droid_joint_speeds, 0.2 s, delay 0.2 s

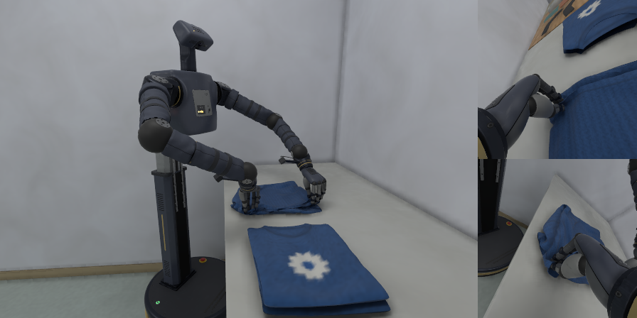R joints 60 45 -98 94 113 -47 -84, 390 -116 27, -4 10 -99, -36 93 10, 0, tips 16 40 124, 22 48 125, 7 48 126, -13 47 122, -27 49 109. L joints 59 29 -89 76 50 -26 22, 612 61 35, 10 -9 -99, -75 64 -13, 0, tips 15 -38 126, 21 -53 126, 7 -53 128, -13 -47 122, -28 -49 110. Torso joints 801. Base. Camera 805 -940 447, -46 86 -23, 88 47 -2

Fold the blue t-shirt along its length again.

[0.27, 0.07, -0.14, 0.26, 0.03, 0.04, 0.22, 1.00, 0.000, 0.000, 0.000, 0.000, 0.000, 0.000, 0.000, 0.000, 0.000, 0.000, 0.000, 0.000, 0.000, 0.000, 0.000, 0.18, 0.13, -0.08, 0.22, 0.08, -0.09, 0.09, 1.00, 0.000, 0.000, 0.000, 0.000, 0.000, 0.000, 0.000, 0.000, 0.000, 0.000, 0.000, 0.000, 0.000, 0.000, 0.000, -0.006, 0.000, 0.000, 0.00]
